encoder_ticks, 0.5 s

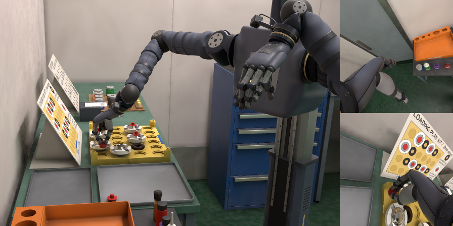R joints 35 89 -71 113 30 -60 106, 398 -527 925, 0 0 -100, 58 -81 0, 7, tips 15 34 124, 24 55 126, 6 57 125, -10 41 60, -21 40 54. L joints 71 50 -31 124 67 -115 50, 468 250 1272, 0 0 -100, -100 0 0, 96, tips 15 12 123, 21 -106 124, 4 -106 125, -13 -107 122, -28 -104 102. Torso joints 805. Base. Camera 1276 875 1524, -63 -72 -28, -76 65 3
2446,3066,1241,3332,2392,1361,3253,7,15,34,124,24,55,126,6,57,125,-10,41,60,-21,40,54,2856,2618,1700,3456,2810,736,2623,96,15,12,123,21,-106,124,4,-106,125,-13,-107,122,-28,-104,102,805,0,0,2048

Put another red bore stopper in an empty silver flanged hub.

2408,3186,1208,3262,2428,1558,3217,0,15,39,123,23,53,125,6,54,125,-10,41,60,-21,40,55,2856,2618,1700,3455,2810,736,2622,96,15,12,123,21,-106,124,4,-106,125,-13,-107,122,-28,-104,102,805,0,0,2048
